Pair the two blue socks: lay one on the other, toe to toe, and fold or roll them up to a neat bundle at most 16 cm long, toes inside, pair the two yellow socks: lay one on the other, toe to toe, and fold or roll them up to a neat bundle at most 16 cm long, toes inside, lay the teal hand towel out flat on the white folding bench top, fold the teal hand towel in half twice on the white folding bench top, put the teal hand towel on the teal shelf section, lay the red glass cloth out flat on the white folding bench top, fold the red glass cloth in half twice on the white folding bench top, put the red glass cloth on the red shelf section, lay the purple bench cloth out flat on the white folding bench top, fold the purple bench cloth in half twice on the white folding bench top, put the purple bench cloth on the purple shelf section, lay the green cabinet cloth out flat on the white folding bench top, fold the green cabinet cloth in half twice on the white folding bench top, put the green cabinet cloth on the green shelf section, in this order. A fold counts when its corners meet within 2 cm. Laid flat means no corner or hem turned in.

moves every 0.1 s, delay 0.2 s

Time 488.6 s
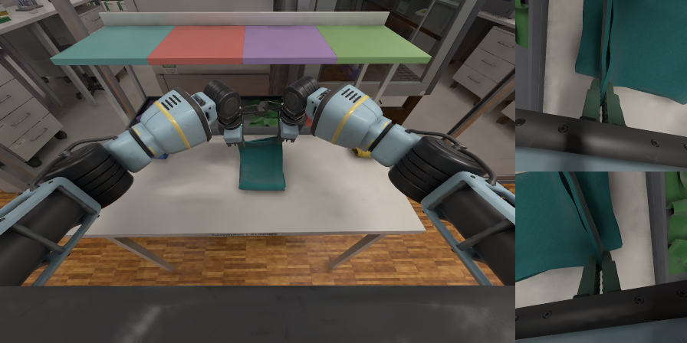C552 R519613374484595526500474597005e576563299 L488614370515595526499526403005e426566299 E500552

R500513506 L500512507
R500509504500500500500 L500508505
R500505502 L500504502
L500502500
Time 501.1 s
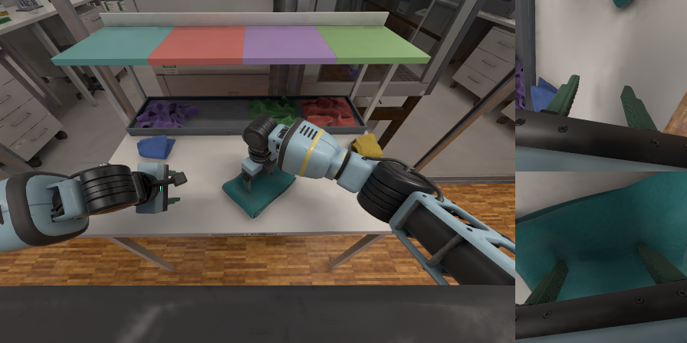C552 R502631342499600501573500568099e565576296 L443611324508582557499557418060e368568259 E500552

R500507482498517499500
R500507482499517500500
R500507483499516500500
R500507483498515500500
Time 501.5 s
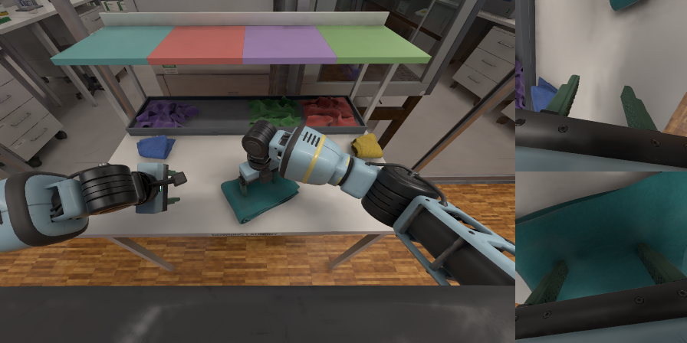C552 R502631335500600500588500547099e568578295 L443611324508582557499557418060e368568259 E500552

R500507484498515500500
R500507485499515500500
R500507485499514499500
R500507486498512500500
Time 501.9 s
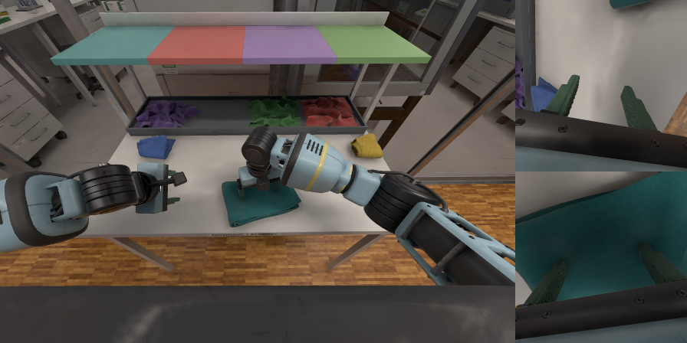C552 R502631329500600500597500526099e570581293 L443611324508582557499557418060e368568259 E500552

R500507487498511500500
R501507488499510500500
R501507490499509500500
R501507493
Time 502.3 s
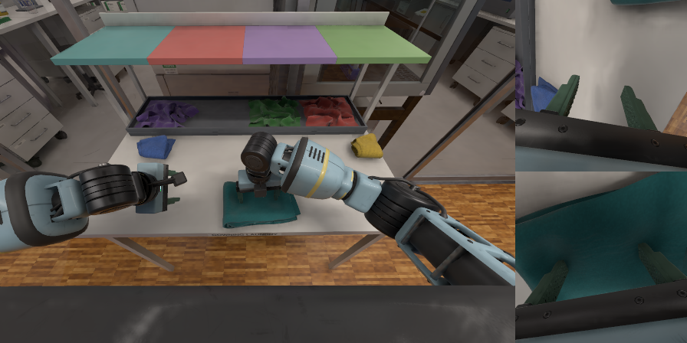C552 R501631324500600500600500508100e571584291 L443611324508582557499557418060e368568259 E500552

hold
hold
R501499497498501499497e501497501
R501491496498501499495e501494503
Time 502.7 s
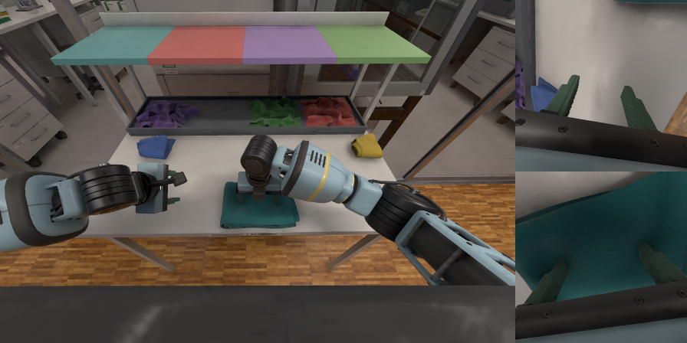C552 R501631322500600501600500500100e571585290 L443611324508582557499557418060e368568259 E500552

R502485497
R503483498499501500490
R507487497500501500491e509490504
R513495495500500500492e517488503
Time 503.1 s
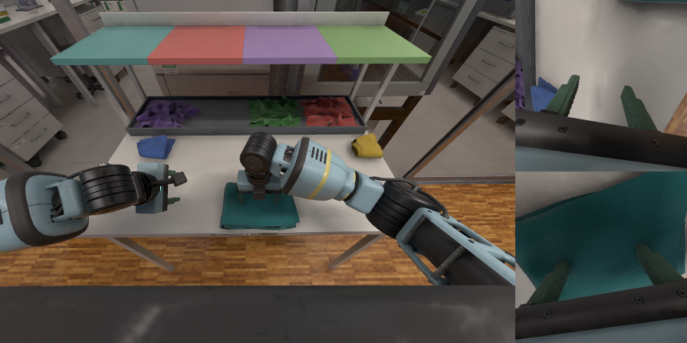C552 R502628321501600499600499499095e572584291 L443611324508582557499557418060e368568259 E500552

R522498493e525493499
R530498491500500500486
R537499488499500500500
R541499487499500500490
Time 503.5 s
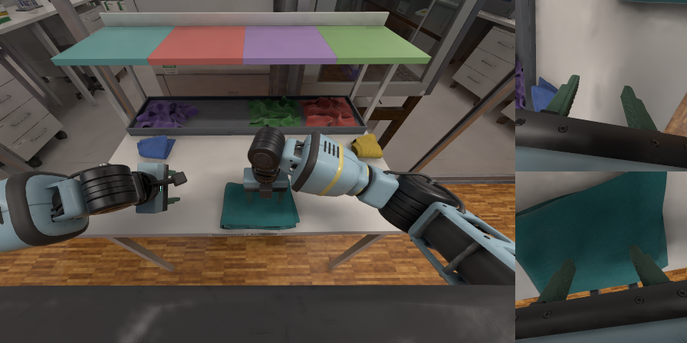C552 R507624319501600499600499499077e578580292 L443611324508582557499557418060e368568259 E500552

R542500487
R541499487500500500491
R538499488
R533499489499500500491
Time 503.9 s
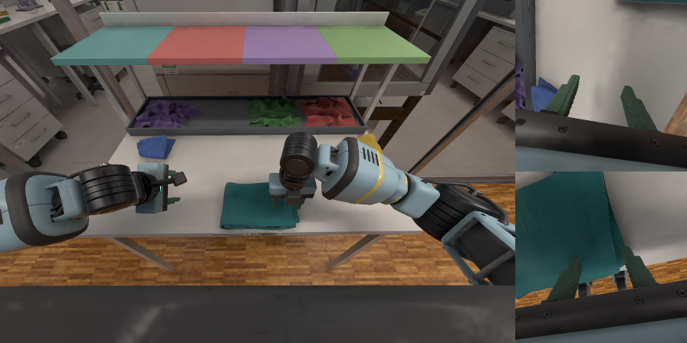C552 R524623314500600499600500499058e595581286 L443611324508582557499557418060e368568259 E500552

R524500493e522493489
R516500496500500499500
R508500498
hold
